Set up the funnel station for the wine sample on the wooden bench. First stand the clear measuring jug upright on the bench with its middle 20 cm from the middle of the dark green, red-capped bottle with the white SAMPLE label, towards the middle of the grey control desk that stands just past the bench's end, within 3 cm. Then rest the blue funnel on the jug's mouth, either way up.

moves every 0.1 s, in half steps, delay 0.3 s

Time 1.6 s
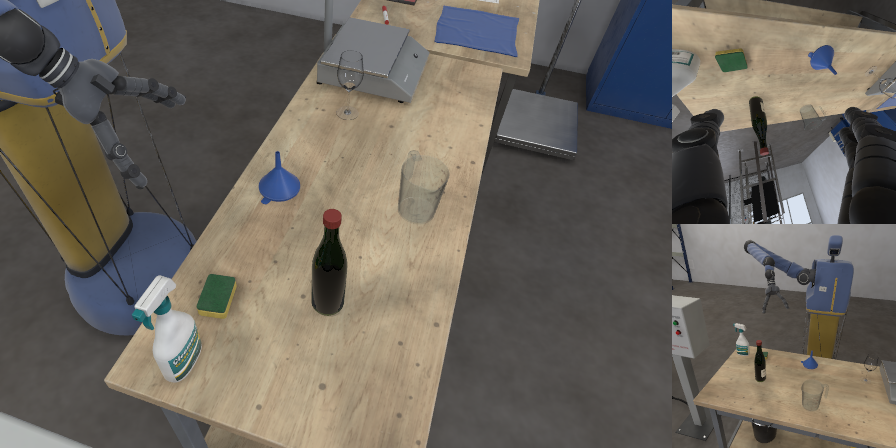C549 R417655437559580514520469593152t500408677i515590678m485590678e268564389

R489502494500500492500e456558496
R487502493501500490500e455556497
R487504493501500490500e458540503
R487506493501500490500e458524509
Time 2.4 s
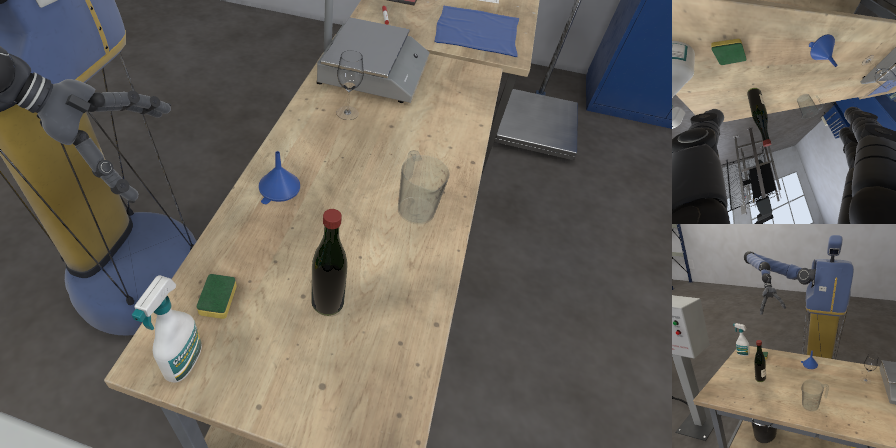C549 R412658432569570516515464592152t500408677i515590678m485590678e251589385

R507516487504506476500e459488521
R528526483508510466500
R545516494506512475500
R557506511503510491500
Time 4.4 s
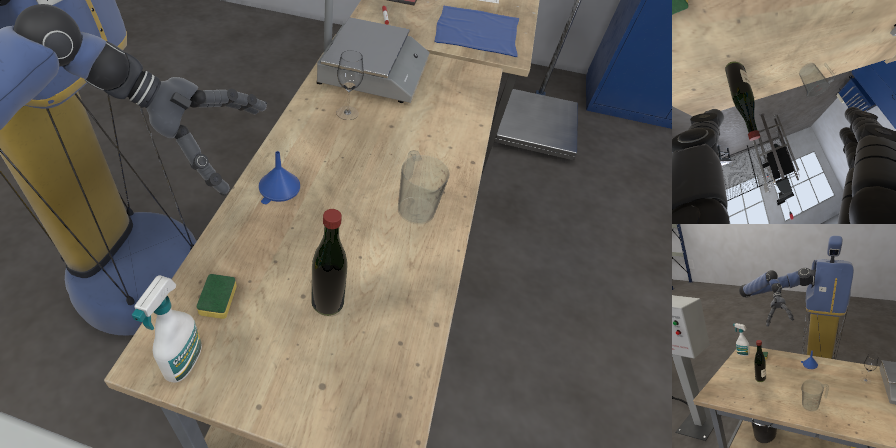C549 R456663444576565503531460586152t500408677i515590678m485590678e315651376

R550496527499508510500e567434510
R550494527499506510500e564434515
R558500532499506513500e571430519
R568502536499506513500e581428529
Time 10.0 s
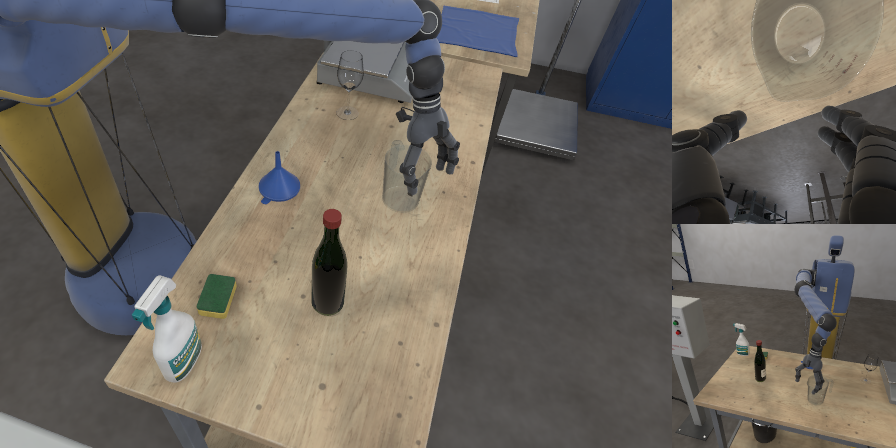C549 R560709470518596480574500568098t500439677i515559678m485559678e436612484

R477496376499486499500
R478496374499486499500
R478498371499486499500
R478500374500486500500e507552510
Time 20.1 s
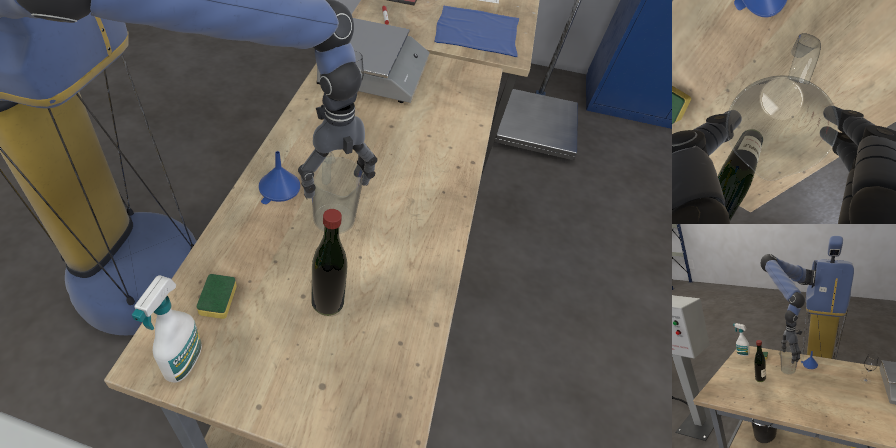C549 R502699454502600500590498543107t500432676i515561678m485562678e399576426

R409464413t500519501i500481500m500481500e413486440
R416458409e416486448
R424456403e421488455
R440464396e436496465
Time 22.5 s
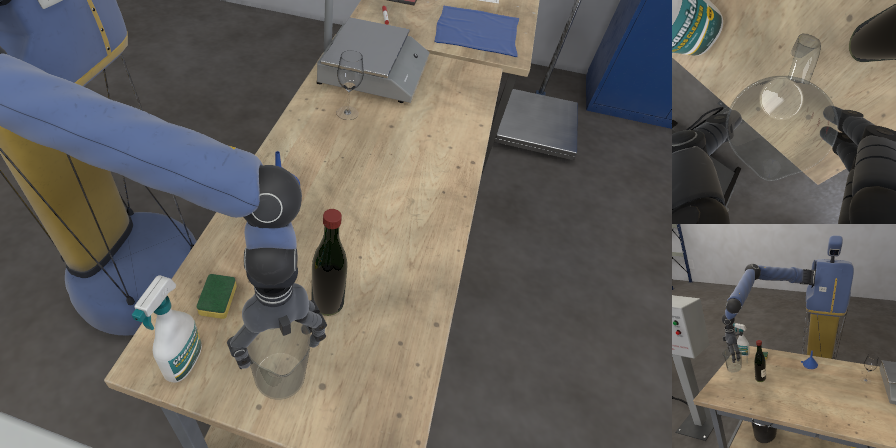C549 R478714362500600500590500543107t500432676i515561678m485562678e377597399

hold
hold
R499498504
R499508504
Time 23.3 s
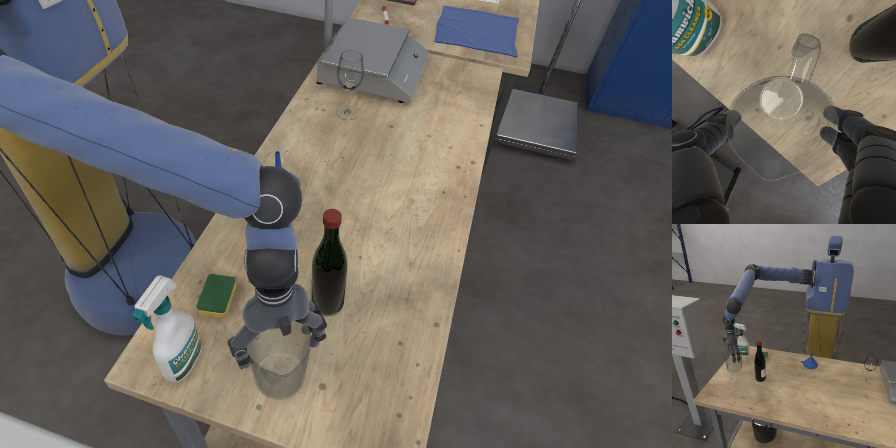C549 R478716363500600500590500543107t500432676i515561678m485562678e377597398

R499500504t500499500i500501500m500501500
Rt500498500i500502500m500502500
Rt500498500i500503500m500502500
hold
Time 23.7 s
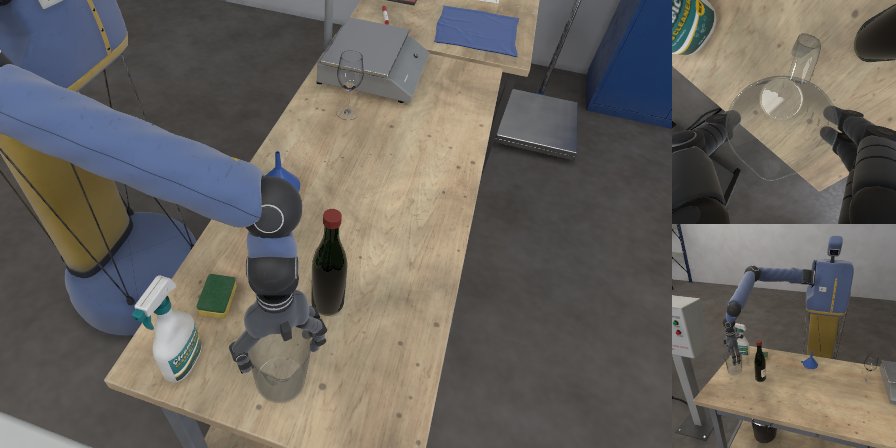C549 R478719363500600500590500543109t500431676i515562678m485562678e377600398

Ri500501500m500501500
hold
Rt500498500i500503500m500503500
R497494503t500489500i500513500m500513500
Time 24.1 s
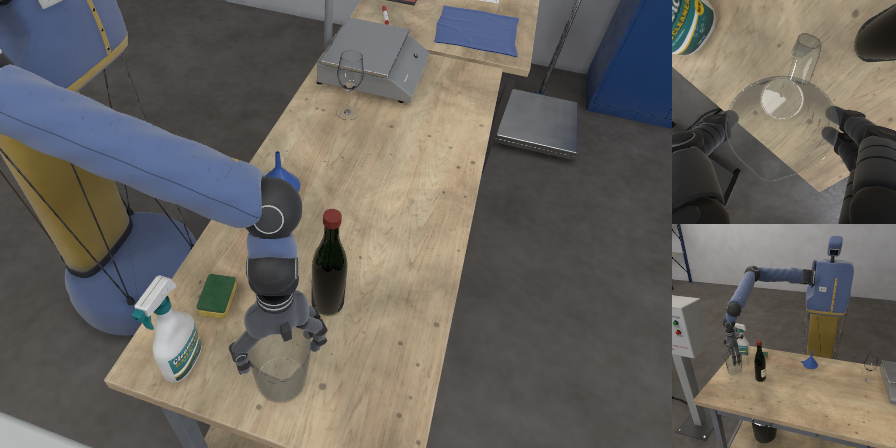C549 R478720363500600500590500543114t500428676i515564678m485564678e377600398

R499492504t500486500i500516500m500515500
Rt500490501
Rt500498501
hold
Rt500503500
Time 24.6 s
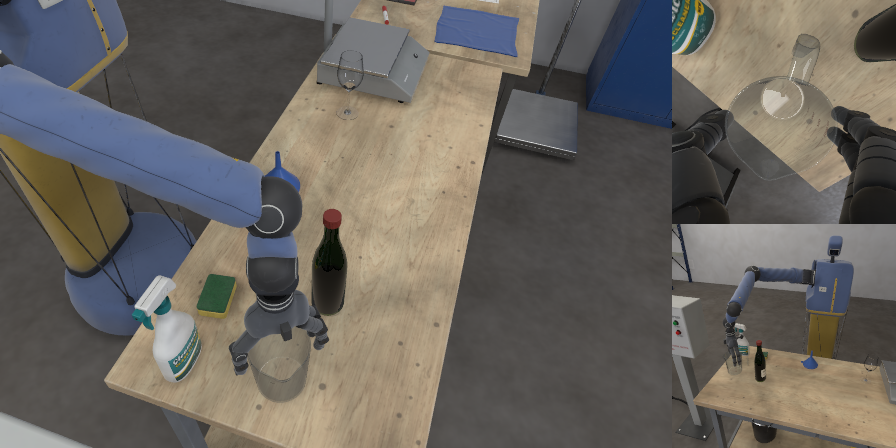C549 R478719363500600500590500543134t500418676i515575679m485575678e377600398

hold
hold
R497494503
hold
R497494503
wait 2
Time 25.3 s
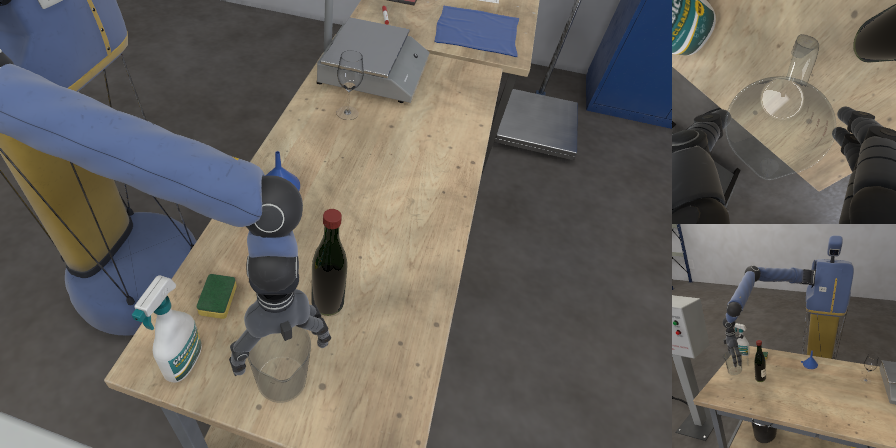C549 R478719363500600500590500543140t500418677i515580678m485580678e377600398

hold
R497478503
R494458503
R497424503
R496402507
R492386526e494444511
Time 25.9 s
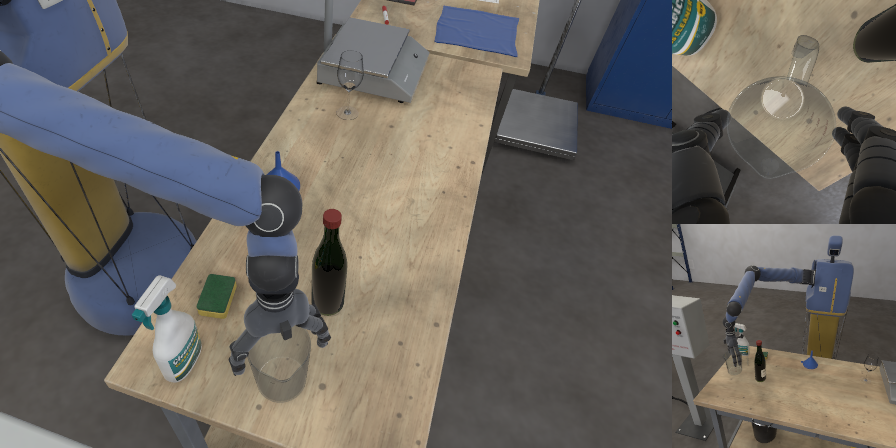C549 R478719363500600500590500543140t500418677i515580678m485580678e377599398

R480390548e483440506
R474400572e470446499
R468416589t500504500i500496500m500496500e466456495
R467430599t500505500m500495500e467462496
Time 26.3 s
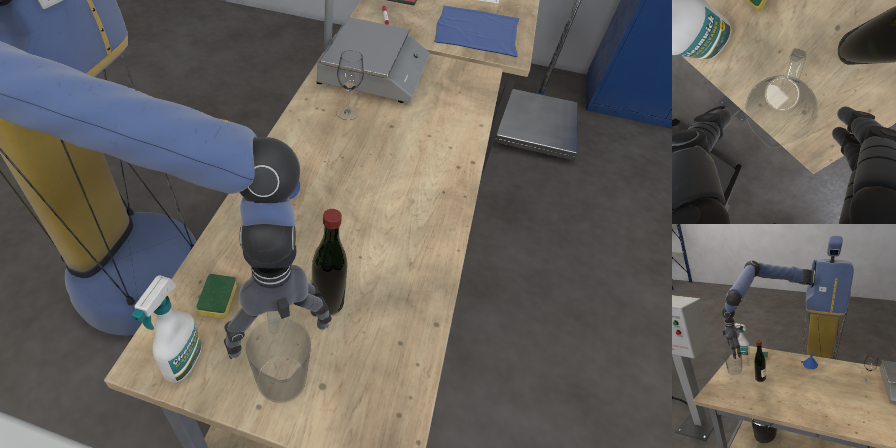C549 R478700364501600500590499543140t500418677i515580678m485580678e373589398

R468436606t500508500i500492500m500492500e473468499
R474452615t500508500i500496500m500496500e483458509
R478468625t500508500i500493500m500492500e494458514
R482486626t500507500i500490500m500495500e504474513
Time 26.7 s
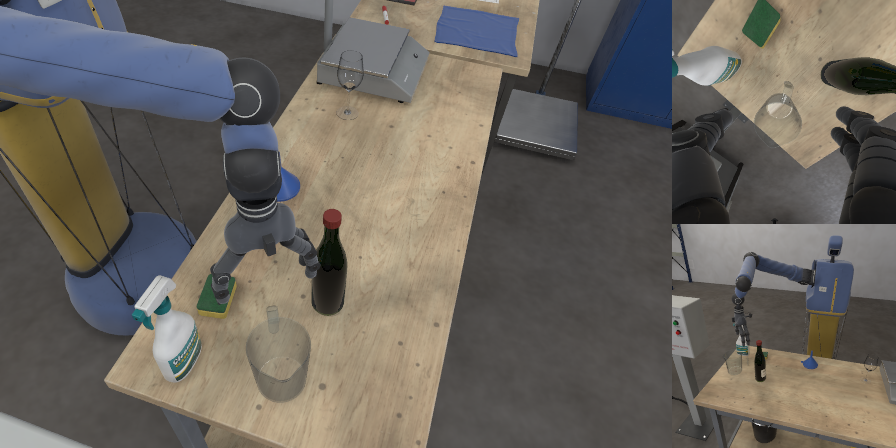C549 R472682381501600499590499543133t500421677i515577678m485577678e363577396

R487498627t500506500i500489500m500492500e511494508
R491510626t500506500i500489500m500488500e520504508
R492516624t500506500i500489500m500488500e528508511
R495524624t500506500i500489500m500488500e534510514
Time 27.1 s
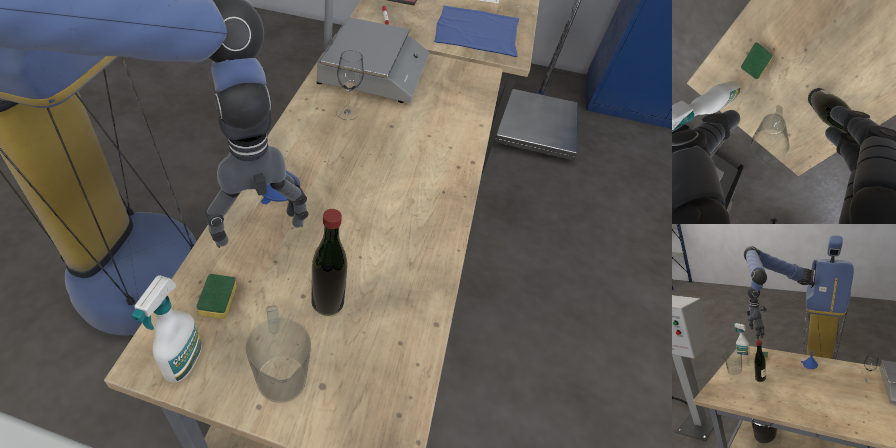C549 R467675405501600499590500543116t500431677i515569678m485569678e359568398

R496526623t500507500i500488500m500488500e538512515
R496532623t500507500i500489500m500489500e545514520
R499534620t500508500e548518522
R499540620t500508500i500495500m500490500e554522525
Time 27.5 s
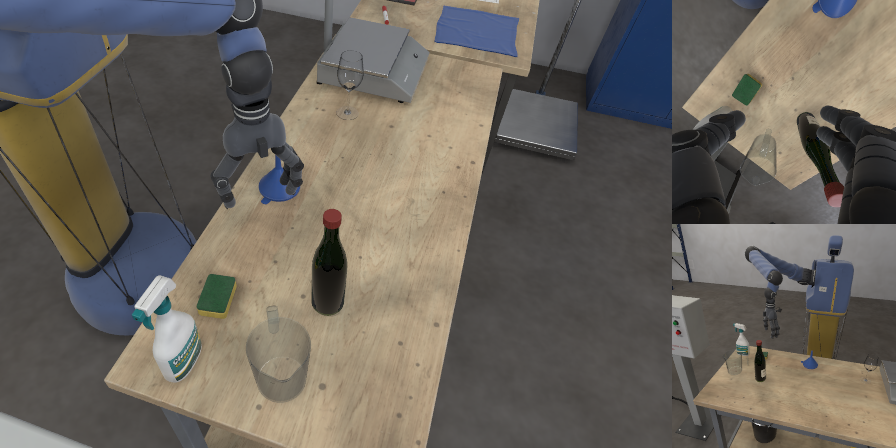C549 R466678430501600499590500543096t500438677i515555678m485556678e363568400

R501542619t500509500i500492500m500492500e558524529
R501540619t500511500i500495500m500495500e560522534
R501540622t500512500i500495500m500495500e562522539
R501540622t500510500i500495500m500496500e565524542
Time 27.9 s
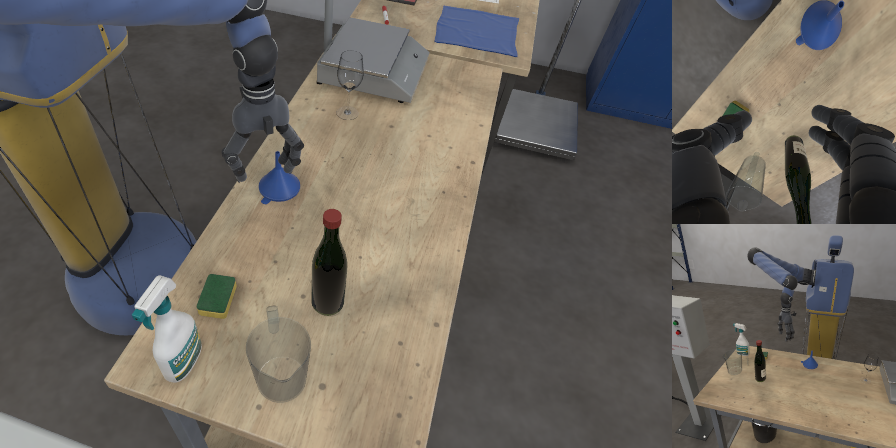C549 R466686455500600499590500543076t500447677i515545678m485545678e373570406

R499542617t500504499i500494499m500494499e565528545
R498540613t500503500i500497500m500498500e562528545
R498534602t500507499i500496499m500495499e557526545
R498524579t500502500i500500501m500501500e544522535
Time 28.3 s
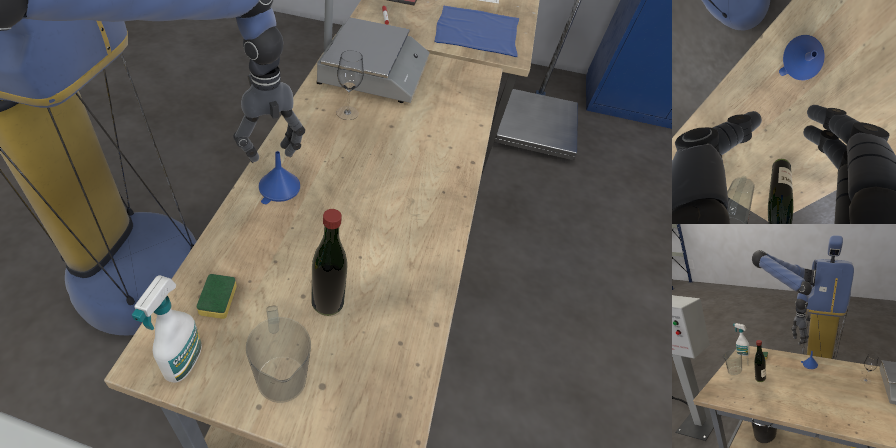C549 R466695479500600499590500543056t500460677i515539678m485538678e387573415

R499516558i500501500m500501500e528518525
R499506530i500501500
hold
Rt500499500
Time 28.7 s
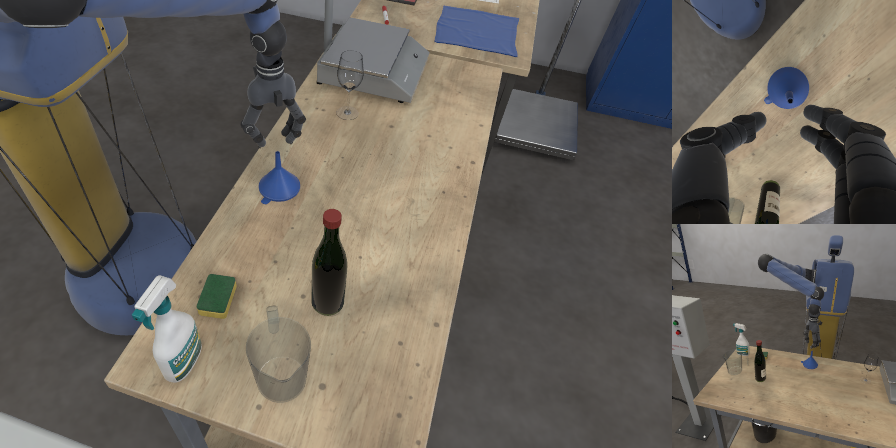C549 R466703500500600499590500543046t500466676i515535678m485534678e399577425

hold
hold
hold
R500498503
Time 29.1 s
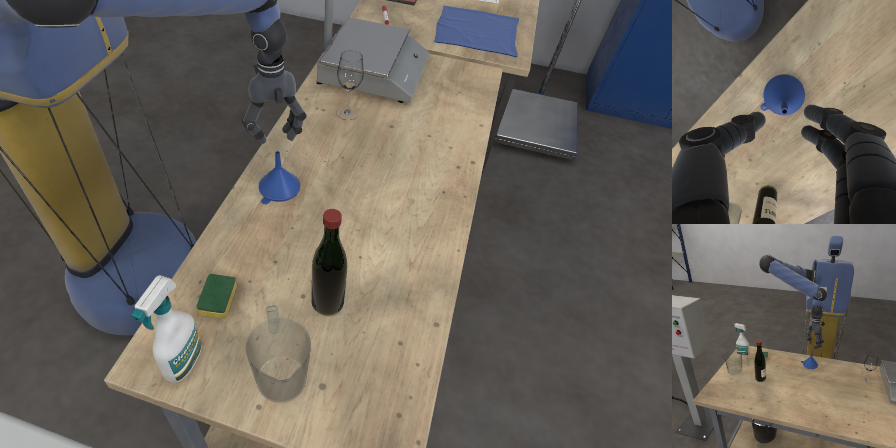C549 R466704503500600500590500543049t500464676i515535678m485535678e400578426

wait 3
R501512501
R503528500t500504500i500496500m500496500
R503554497i500495500
R504572496t500508500i500492500m500492500e518548498
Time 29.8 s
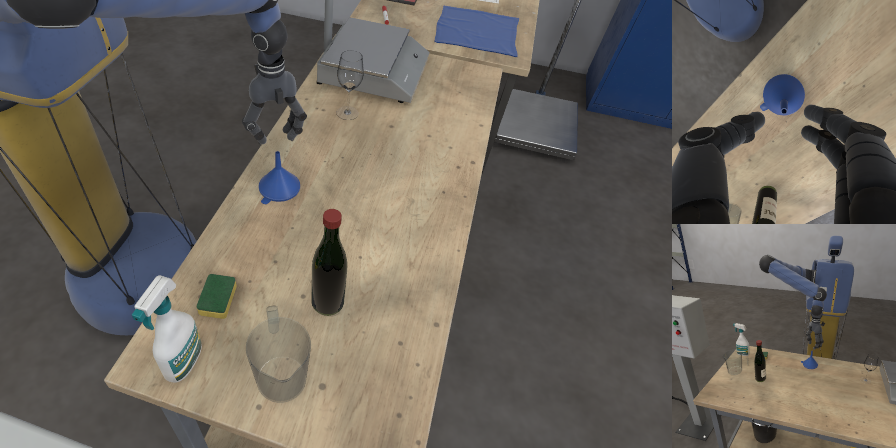C549 R466704503500600500590500543050t500463676i515535678m485535678e400578426

R501578499t500501500i500499500m500499500e520550500
R500566503t500504499i500497499m500497499e516544501
R496548504t500504500i500495500m500496500
R496530504i500496500
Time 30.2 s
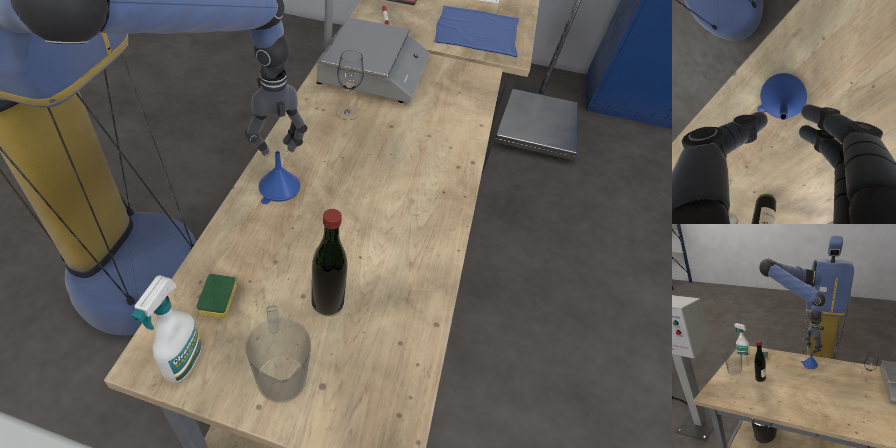C549 R467715502500600500590500543041t500468676i515531678m485531678e403585426

R497512503t500503501i500496501m500497501
Rt500500501i500500501m500500501
Rt500504499i500497499m500498499
Rt500502500i500498500m500499500
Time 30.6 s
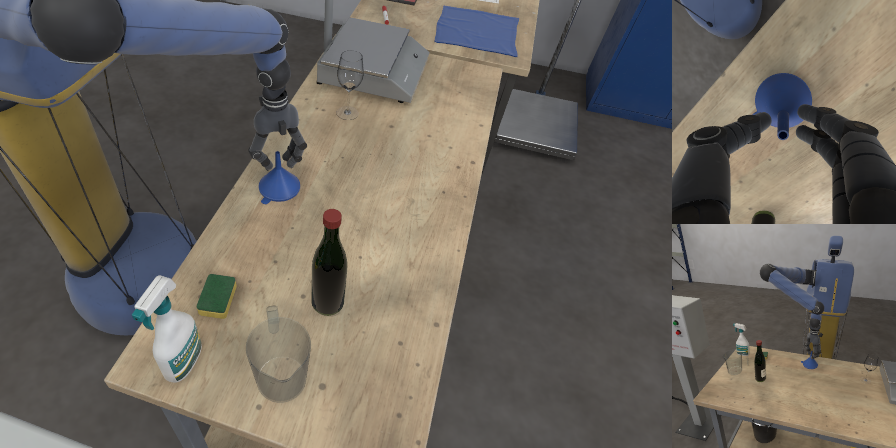C549 R467726502500600500590500543032t500472676i515526678m485527678e406592427

Rt500505499i500496499m500496499
Rt500504500i500496500m500496500
Rt500504500i500496500m500496500
Rt500504501i500496501m500496501
Rt500504500i500496500m500496500
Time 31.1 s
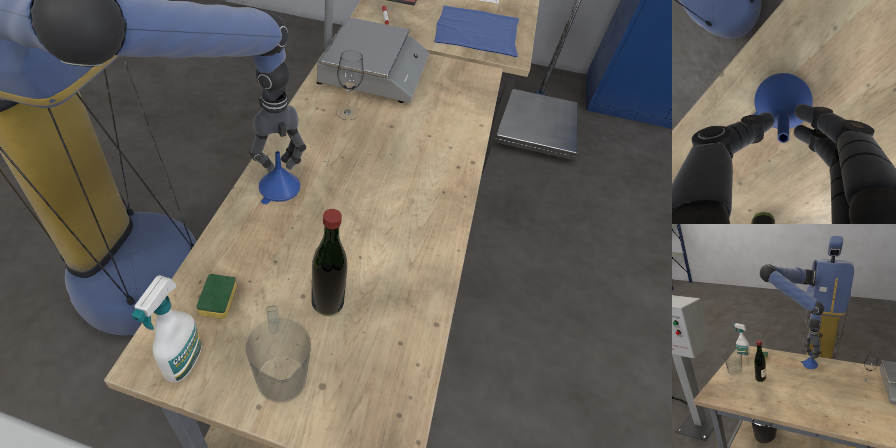C549 R467727502500600500590500543024t500477676i515523678m485524678e406593426

Rt500504500i500495500m500496500
Rt500505500i500495500m500495500
Rt500505500i500495500m500495500
Rt500499500i500498500m500495500
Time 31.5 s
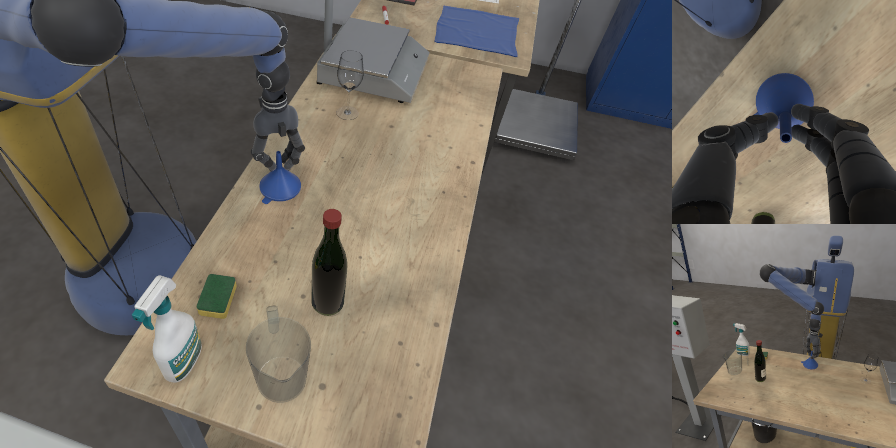C549 R467727502500600500590500543016t500481677i515519678m485520678e406593426

Rt500499500i500500499m500495500
Rm500495500
Rm500495500
Rt500503499i500498500m500499499
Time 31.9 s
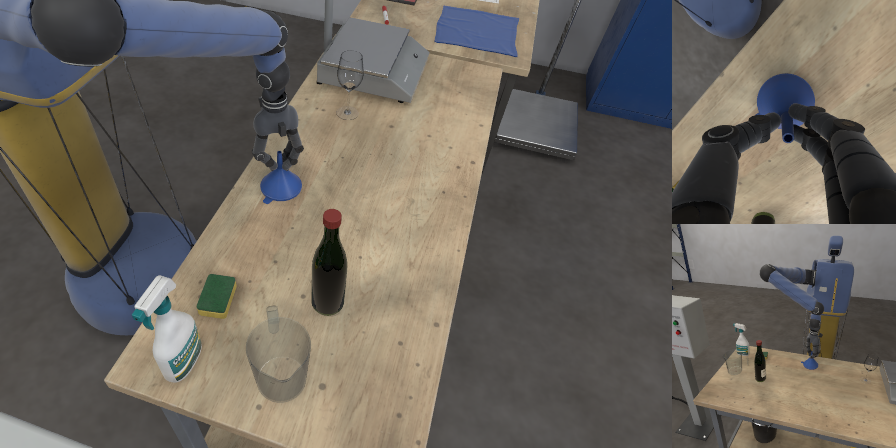C549 R467727502500600500590500543009t500484677i515515679m485514678e406593426

Rt500506498i500495499m500497498
hold
Rt500506498i500495499
Rt500505498
R499490504t500504498
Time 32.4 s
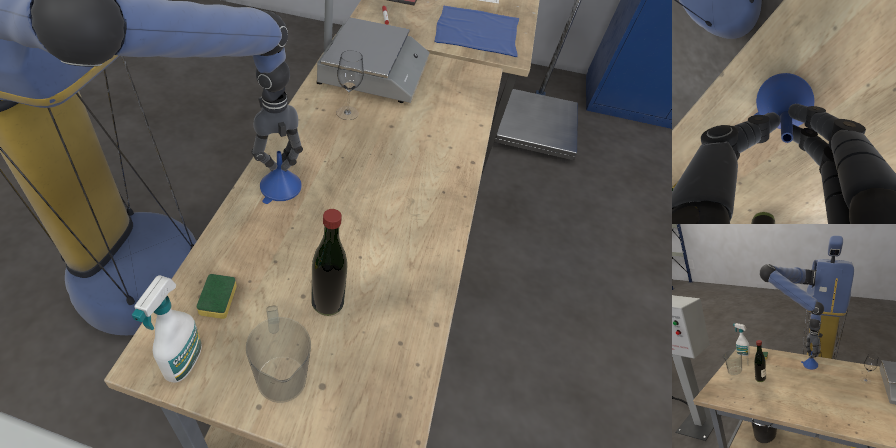C549 R467727502500600500590500543007t500484677i515515678m485511678e406593426

R497476503
R497452497t500503499
R497430486i500496498m500498499e477460489
R497416458e459450473
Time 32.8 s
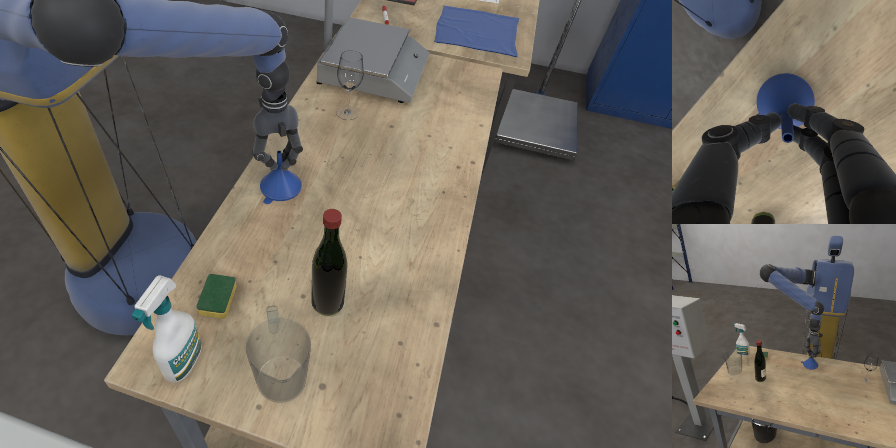C549 R467726502500600500590500543005t500485676i515514678m485511678e406592426

R492414428m500499500e443452458
R488426407i500497499e435464447
R487442397e435474447
R489452391e433480448
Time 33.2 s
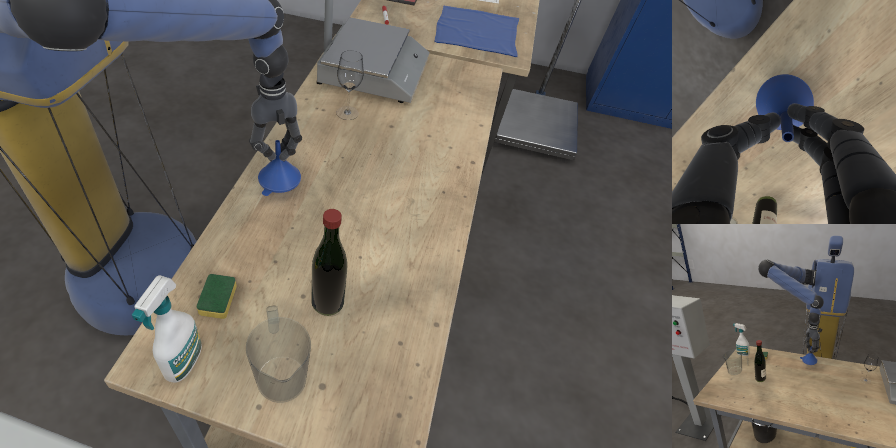C549 R467716500501600500590499543006t500484677i515514678m485511677e400584423

R491452390e433482454
R491450387e433482457
R491446390e438484461
R491446387e439486465
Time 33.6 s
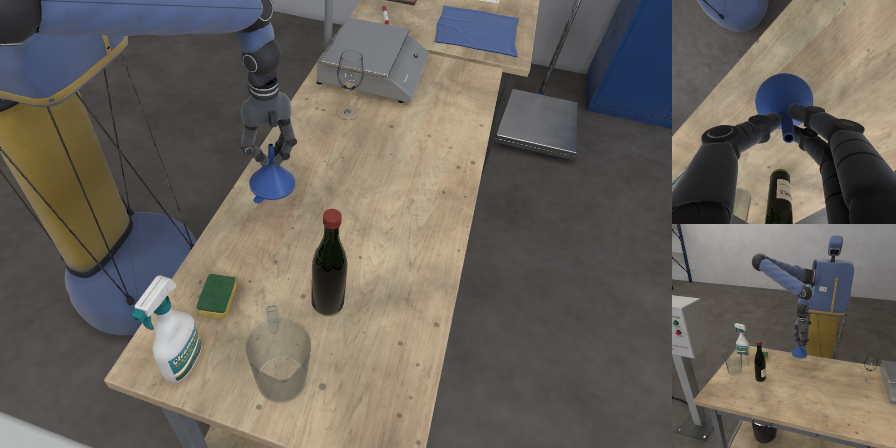C549 R465701476501600501590499543006t500484677i515514678m485511678e385577412

R492452385e445488471
R495454385e452490475
R499456387e460492480
R502464384i500496498m500498499e470496485
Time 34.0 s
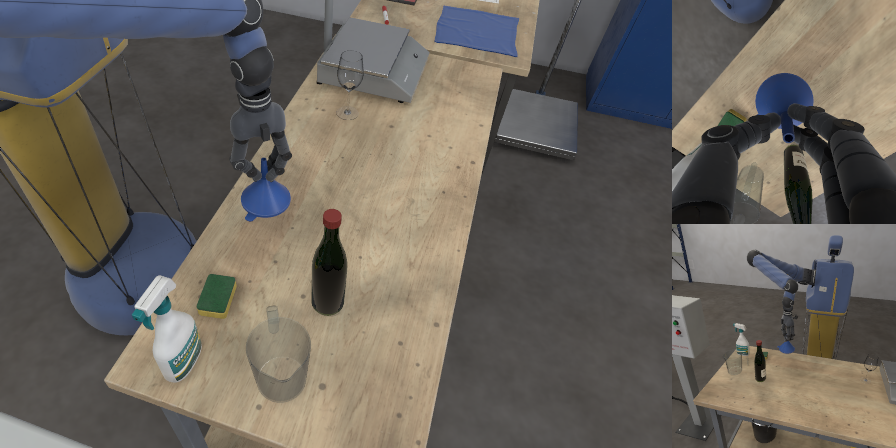C549 R463691452501600501590499543006t500484677i515514678m485511678e371573403

R506470383t500504498i500495498e477500489
R509474380t500505498m500497499e487502493
R512480380m500498499e497504497
R516486381e510508501
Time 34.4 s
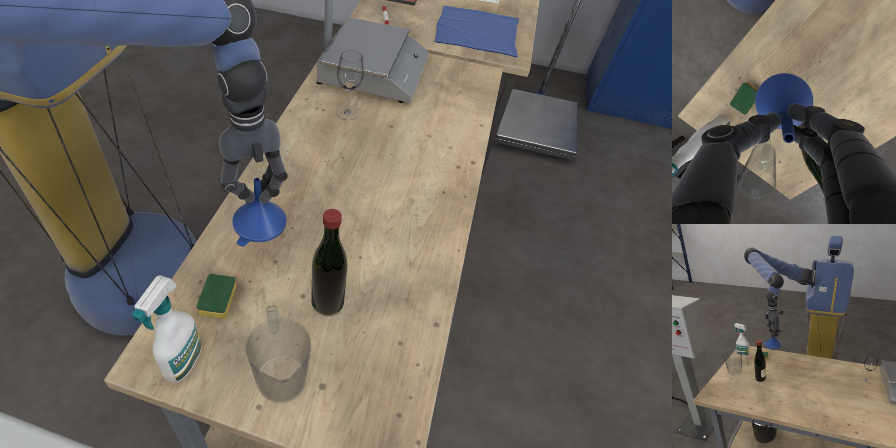C549 R463683428500600501590499543006t500484677i515514678m485511678e361571398

R522492384e523512506
R530500387e538518512
R538506388e554522519
R538512391e564528524
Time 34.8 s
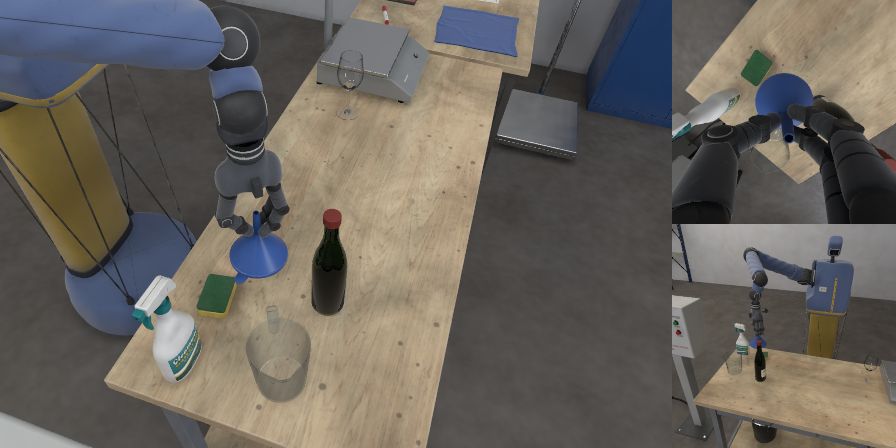C549 R465679405500600501590499543005t500485676i515514678m485511678e358571396

R533514401e565532525
R526512425e560532522
R521508453e547526518
R510502479
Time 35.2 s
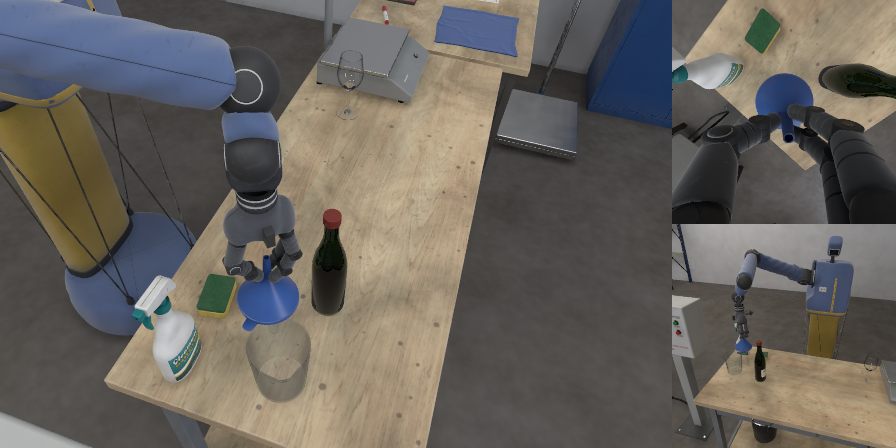C549 R473680377500600502590500543005t500485676i515514678m485511678e366574400

hold
Rt500503499i500496499m500499500
hold
hold
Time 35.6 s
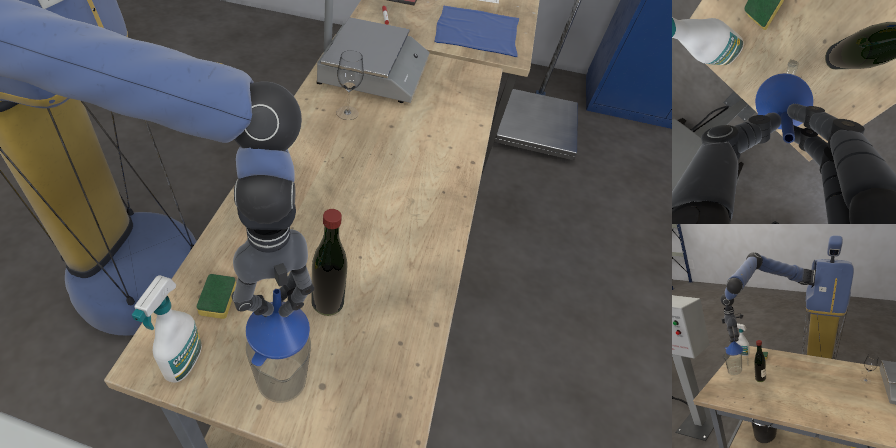C549 R477683365500600501590500543005t500485676i515514678m485511678e374577403

hold
R500508500501500499500
R499520496
R497528494503500497500
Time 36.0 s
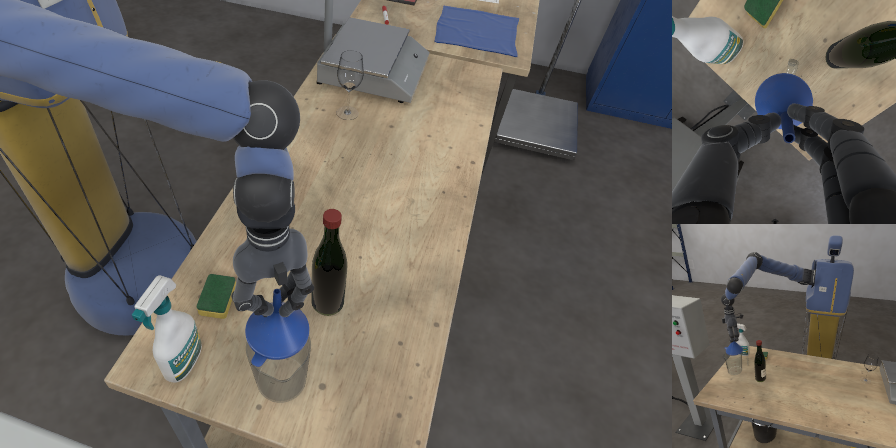C549 R477683365500600500590500543006t500485676i515514678m485511678e373577403

R499526499
R497522500
R499512501
hold
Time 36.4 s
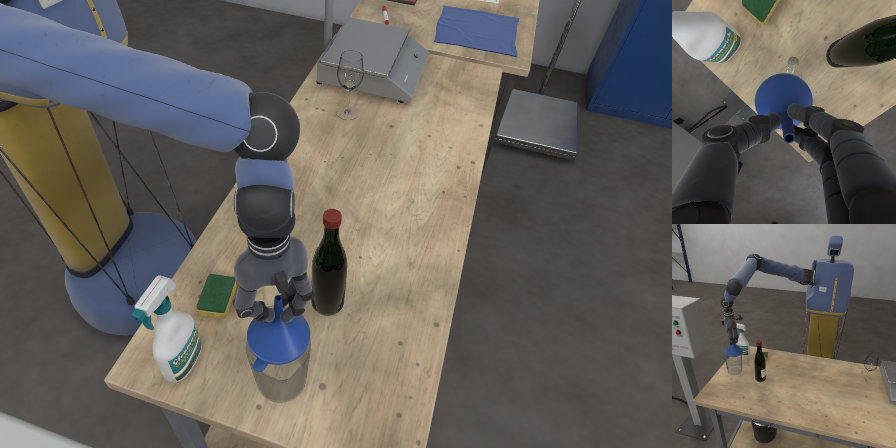C549 R478686364501600501590499543006t500485676i515514678m485511678e373580401

R499498504
hold
hold
Rt500502500i500497499
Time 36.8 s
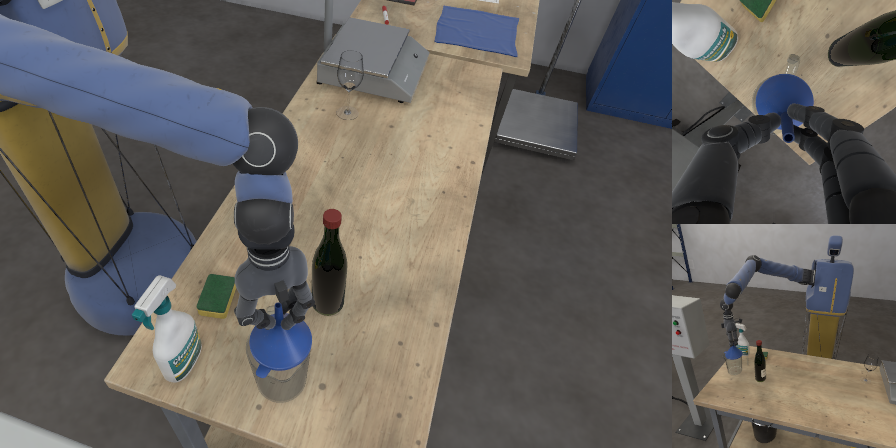C549 R478690363502600502590498543006t500484676i515514678m485511678e373582401

Rt500501500i500499500m500499500
Rt500499500i500501500m500501500
Rt500498500i500502500m500503500
R497498503t500496500i500504500m500504500
Rt500495500i500505500m500505500
Rt500491500i500512500m500514500
Ri500510500m500512500
Ri500506500m500508500
hold
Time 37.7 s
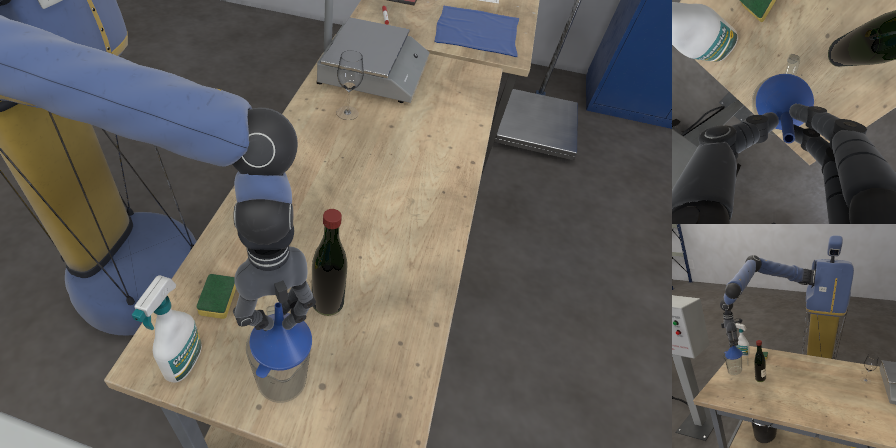C549 R478691363502600502590498543013t500480677i515517678m485515678e373583400

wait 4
R497496506
hold
hold
R497494503
